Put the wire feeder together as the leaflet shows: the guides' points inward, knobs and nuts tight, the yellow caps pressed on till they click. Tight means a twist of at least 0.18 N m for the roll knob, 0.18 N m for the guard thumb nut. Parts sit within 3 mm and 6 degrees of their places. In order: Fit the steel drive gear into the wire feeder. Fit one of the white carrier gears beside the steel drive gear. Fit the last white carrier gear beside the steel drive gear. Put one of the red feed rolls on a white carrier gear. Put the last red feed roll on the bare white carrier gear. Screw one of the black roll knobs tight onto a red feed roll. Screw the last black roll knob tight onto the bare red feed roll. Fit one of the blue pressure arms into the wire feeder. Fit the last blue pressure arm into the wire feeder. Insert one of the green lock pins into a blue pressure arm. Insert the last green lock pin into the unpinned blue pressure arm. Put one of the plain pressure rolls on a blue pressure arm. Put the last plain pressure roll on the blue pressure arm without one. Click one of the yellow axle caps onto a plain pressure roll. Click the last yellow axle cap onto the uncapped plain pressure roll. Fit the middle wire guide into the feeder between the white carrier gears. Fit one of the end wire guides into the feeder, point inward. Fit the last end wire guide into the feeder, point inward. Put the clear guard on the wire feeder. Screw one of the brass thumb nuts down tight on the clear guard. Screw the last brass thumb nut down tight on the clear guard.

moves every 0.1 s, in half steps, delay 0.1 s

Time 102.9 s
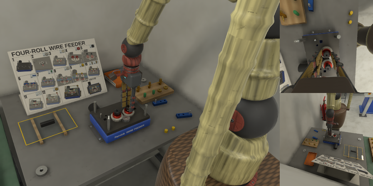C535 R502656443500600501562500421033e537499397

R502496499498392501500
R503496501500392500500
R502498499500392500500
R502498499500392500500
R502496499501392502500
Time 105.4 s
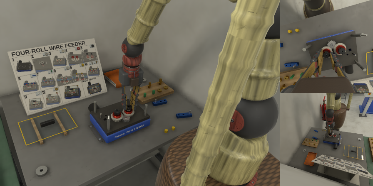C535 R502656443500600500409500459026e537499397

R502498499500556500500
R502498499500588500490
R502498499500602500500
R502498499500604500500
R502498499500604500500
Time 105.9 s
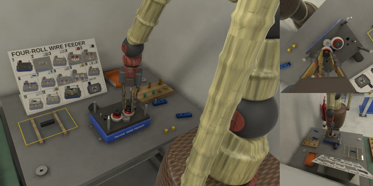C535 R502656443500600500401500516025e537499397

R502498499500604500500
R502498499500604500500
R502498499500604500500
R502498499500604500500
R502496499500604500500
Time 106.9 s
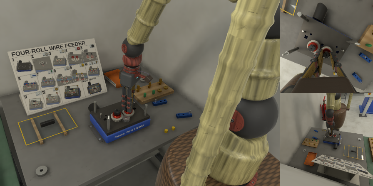C535 R502656443500600500552500585025e537499397

R503496501500604500500
R503496501500604500500
R503496501500604500500
R503496501500604500500
R503496501500604500500
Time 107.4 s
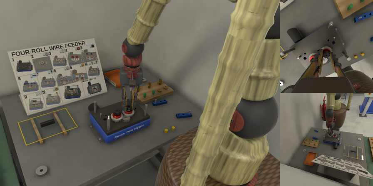C535 R502656443500600500600500505025e538499397

R503496501500604500500
R503496501500604500500
R503496501499604498500
R503496501499604498500
R503496501500604500500
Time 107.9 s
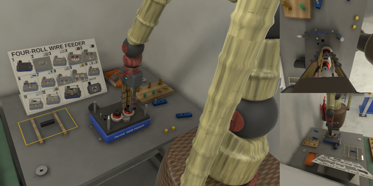C535 R502656443499600500560501420025e537499397

R503496501500604500500
R503496501500604500500
R502496499500602500510
R502496499500590500508
R502496499500570500500
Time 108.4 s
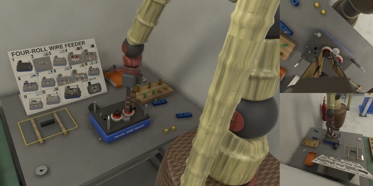C535 R502656443500600501468500405025e537499397

R502496499500540500500
R502496499500514500500
hold
hold
hold
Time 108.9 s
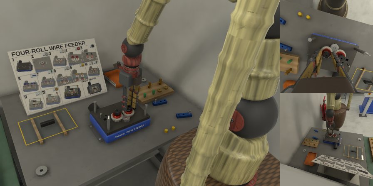C535 R502656443500600501438500421035e537499397

hold
hold
hold
R504496500500456500500
R504496500500410500500
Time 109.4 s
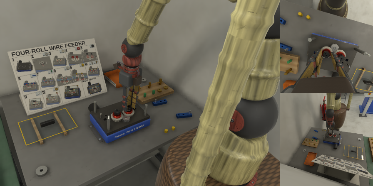C535 R502656443500600501439500421033e537499397

R502496499500394500500
R502498499500392500500
R502498499500392500500
R504496499500392500500
R504496499500392500500
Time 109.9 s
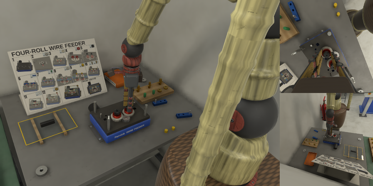C535 R502656443500600501527501404033e537499397

R504496499500392500500
R502498499498392501500
R502498499498394501500
R502498499500394500500
R502496499500392500500
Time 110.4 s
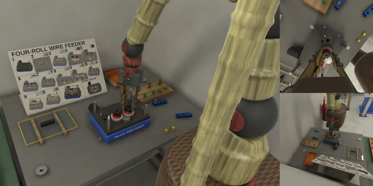C535 R502656443500600500596500471033e537499397

R504496499500392500500
R504496499501392502500
R502496499501392502500
R503496501500392500500
R502498499500392500500
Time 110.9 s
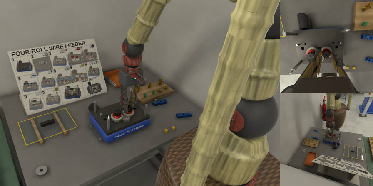C535 R502656443499600500576500566033e538499397

R502498499500392500500
R504498499500392500500
R504496499500392500500
R502496499501394502500
R502496499501392502500
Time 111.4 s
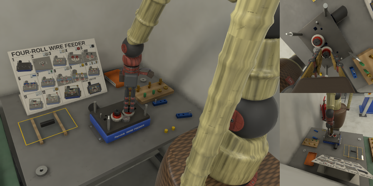C535 R502656443500600500485500599033e537499397

R504498499500392500500
R502498499502392499500
R502496499500392500500
R502496499500392500500
R502496499501394502500
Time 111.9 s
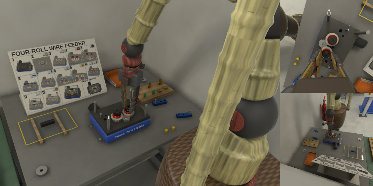C535 R502656443500600500408500539033e537499397

R504498499501398502485
R504498499500422500500
R504498499500452500500
R502496499500478500500
hold
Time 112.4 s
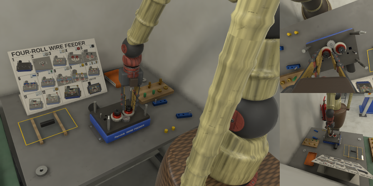C535 R502656443500600500407500463033e537499397

R502496499500506500500
R503496501500522500500
R503496501500556500500
R503496501500588500500
R503496501500602500490
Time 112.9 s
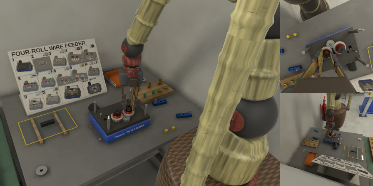C535 R502656443500600500402500480025e537499397

R502496499500604500500
R502496499500604500500
R502496499500604500500
R502496499500604500500
R502496499500604500500
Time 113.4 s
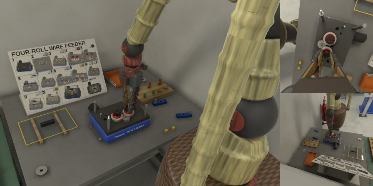C535 R502656443500600500428500569025e537499397

R502496499500604500500
R502496499500604500500
R502496499500604500500
R502496499500604500500
R502496499500604500500
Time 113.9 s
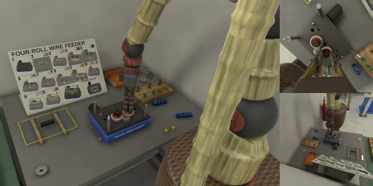C535 R502657443500600500516500599025e537499397

R502496499500604500500
R502496499500606500500
R502496499500606500500
R500496500500604500500
R500496500500604500500
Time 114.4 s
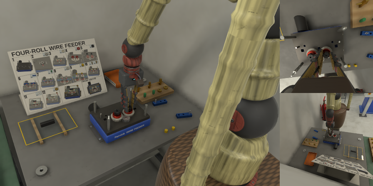C535 R502657443500600500591500541025e537499397

R500496500500604500500
R500496500500604500500
R500496500500604500500
R501496502500604500500
R501496502500604500500
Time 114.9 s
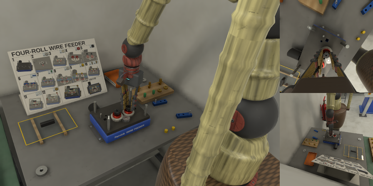C535 R502657443500600500586500448025e537499397

R503496501500606500500
R503496501500606500500
R503496501500604500500
R503496501500604500500
R503494501500602500510
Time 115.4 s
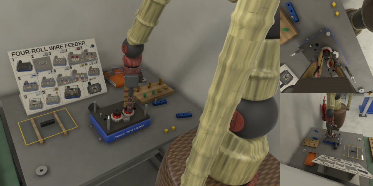C535 R502657443500600500505500400025e537499397

R503494501500588500508
R503494501500570500500
R503496501500540500500
R504498499500514500500
hold
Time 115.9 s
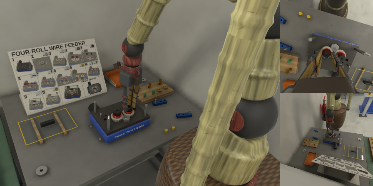C535 R502656444500600500438500421035e537499397

hold
hold
hold
hold
hold
R502498499500458500500
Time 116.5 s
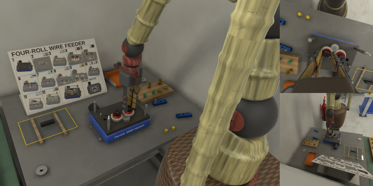C535 R502656444500600500438500422033e537499397

R502498499500414500500
R502496499500398500500
R504496499500398500500
R504496499500398500500
R504496499500398500500
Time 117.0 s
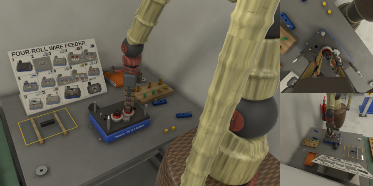C535 R502656444500600500502500400033e537499397

R502496499500398500500
R502498499500398500500
R502498499500398500500
R504496499500398500500
R504496499498398501500
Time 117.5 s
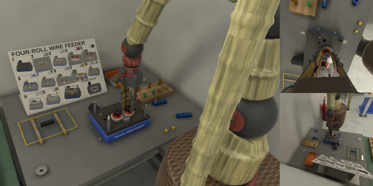C535 R502656443500600501583500444033e537499397

R502496499498398501500
R502498499500398500500
R502498499501398502500
R504498499500398500500
R504496500500398500500
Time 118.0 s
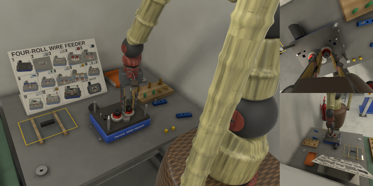C535 R502657443500600500593500536033e537499397

R502496499500398500500
R502496499500398500500
R502496499500398500500
R502498499501398502500
R502498499501398502500
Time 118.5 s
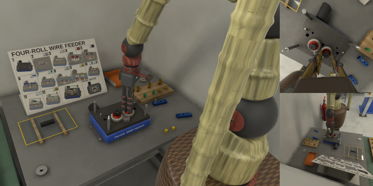C535 R502656443500600500525500597033e537499397

R504496499500398500500
R504496499500398500500
R502498499500402500482
R502498499500426500500
R502498499500452500500
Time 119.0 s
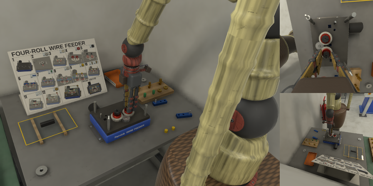C535 R502656443500600500436500577033e537499397

R504496499501476502500
R504496499
R504496499500508500500
R502498499500522500500
R502498499500556500500
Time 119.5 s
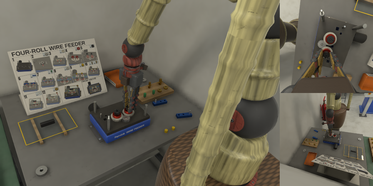C535 R502656443500600500422500562026e537499397

R502498499500588500500
R502498499500604500500
R502498499500606500500
R502496499500606500500
R502496499500604500500
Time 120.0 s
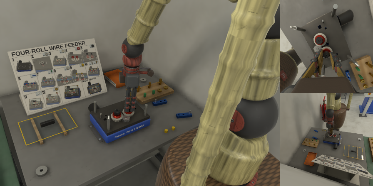C535 R502656443500600500487500599025e537499397

R503496501500604500500
R503496501500606500500
R503496501500606500500
R502496499500606500500
R502496499500606500500
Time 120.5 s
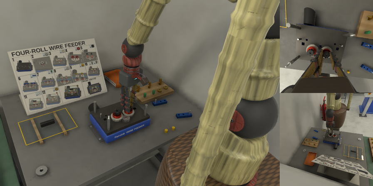C535 R502657443500600500575500566025e537499397

R502496499500606500500
R503496501500606500500
R503496501500604500500
R503496501500594500500
R502496499500580500500
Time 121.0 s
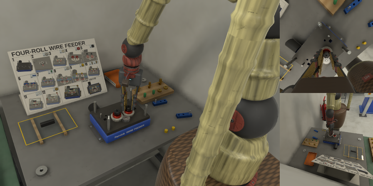C535 R502657443500600500597500474025e537499397

R502496499500560500500
R502496499500542500500
R502496499500524500500
hold
hold
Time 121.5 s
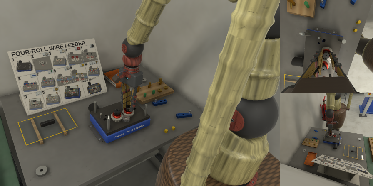C535 R502657443500600500574500433025e537499398

R500496500501502502512
hold
hold
hold
hold
hold
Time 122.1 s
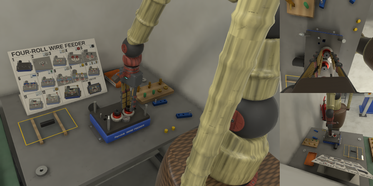C535 R501656444500600500573500432032e537499398

R506498498500500500500
hold
hold
hold
R501480497
R502464499500500500497
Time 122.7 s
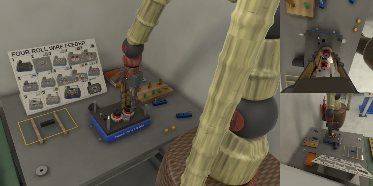C535 R502657444500600500573500432037e537499397

R509448505
R520446513500502500500
R538456536500508500500
R557478557499512498500
R569496571500516500500
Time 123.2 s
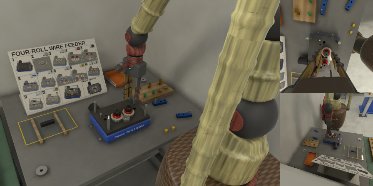C535 R506645447500600501572501430034e544493393

R576510577500518500500
R578522577500520500500
R577532575501520497500
R576538573501518497500
R575540574502518499500
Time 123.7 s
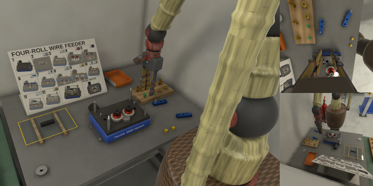C535 R525650468499600500559500419034e551498406

R573540574502520499500
R569540569502518499500
R560538558502514499500
R546536544504508499500
R527530526504504499500
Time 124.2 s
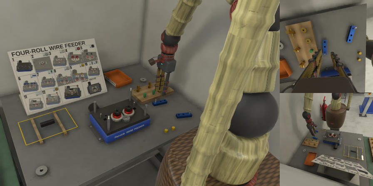C535 R543661487499600499545499411034e558509422

R513524510
R503512501
R499502498
hold
hold
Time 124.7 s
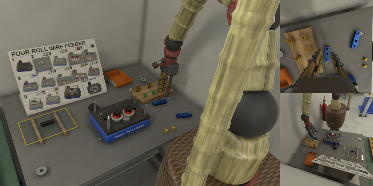C535 R547667491500600500543500410034e560513426

hold
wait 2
R499498496
hold
R499496498
hold
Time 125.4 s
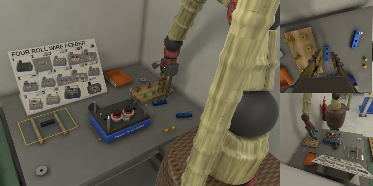C535 R547667490500600500543500410034e559514426

R499496498
R501504497
R502516495
R503526497
R501532497
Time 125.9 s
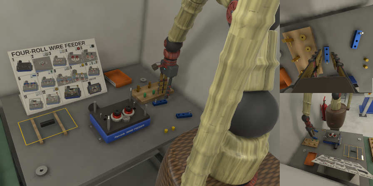C535 R547669490500600500543500410034e559515427

R501534497
R501532497
R501526497500500500478
R499518498
R499510498
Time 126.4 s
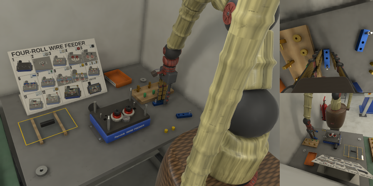C535 R547678490500600500543500410034e559521431

hold
hold
hold
hold
hold
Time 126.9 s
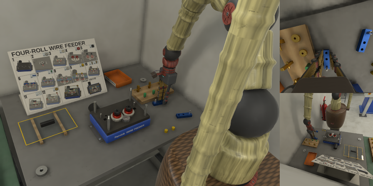C535 R547679490500600500543500410022e559522432

hold
R501480497
R501460497
R499436498
R495422493
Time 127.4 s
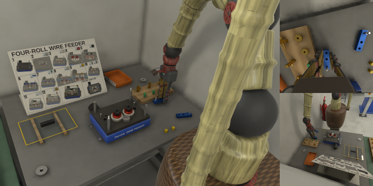C535 R547674490500600500543500410021e559519430

R480416482500498500500
R460420469499496498500
R440428453499492498500
R426434444498490501500
R422434439498490501500
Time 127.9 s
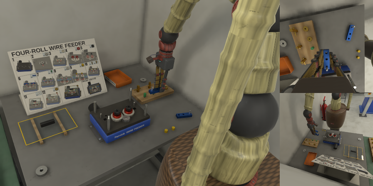C535 R537654483500600501547501412021e556505418

R422436439498490501500
R419444438498490501500
R418456436498490501500
R419476438498490501500
R425502442499492503500
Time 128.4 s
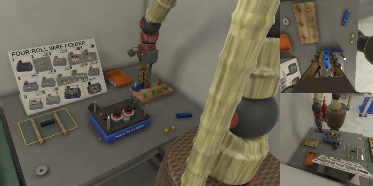C535 R516640466501600501555501417021e549495402

R447534459497494503500
R471558477
R490564491
R499554498501500502500
R504536499
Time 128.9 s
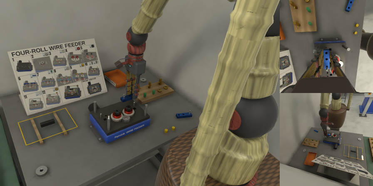C535 R505652458500600500558499419021e541499403

R503520497
hold
R502500499
hold
hold
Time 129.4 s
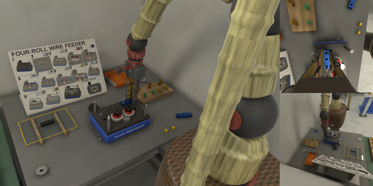C535 R505657458500600501558500419021e539502405

hold
hold
R506496498
hold
hold
hold
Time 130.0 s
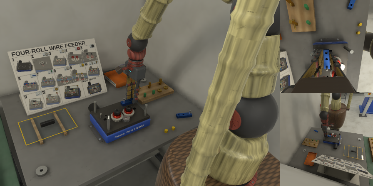C535 R506657458500600500558500419021e539502405

R504500500
R504502500
R504504499
R502504499
R502506499
R502506499
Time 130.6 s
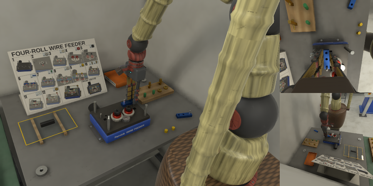C535 R506658458500600500558500419021e539503406

hold
hold
hold
hold
R504504499
R502510499
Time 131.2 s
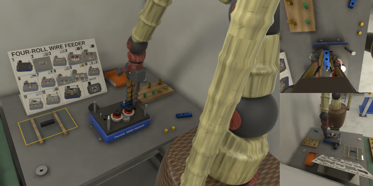C535 R506659458500600500558500419021e539504406

R502514499
R502512499500500500510
R504508499500500500508
R504504499
hold
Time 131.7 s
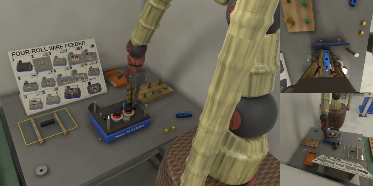C535 R506663458500600500558500419021e537506408

hold
hold
hold
hold
hold
R502480499
